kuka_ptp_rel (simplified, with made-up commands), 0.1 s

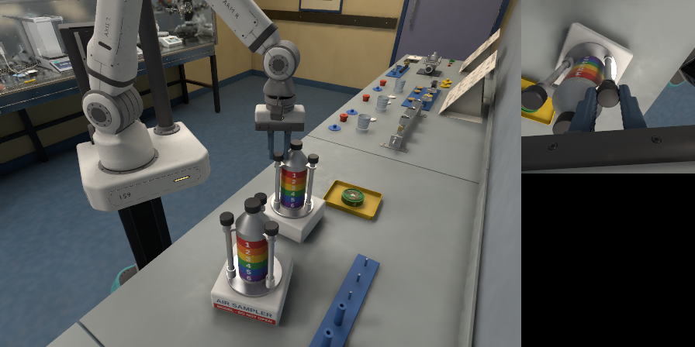R joints -46 17 118 0 45 79, 365 316 240, 0 0 -100, -55 -84 0, 25. Torso joints 556. Base. Camera 895 -47 613, -72 42 -56, 51 86 0

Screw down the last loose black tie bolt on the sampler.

PTP_REL {A1 0.26, A2 0.00, A3 0.00, A4 0.69, A5 -0.01, A6 12.24}
GRIP(19.9)
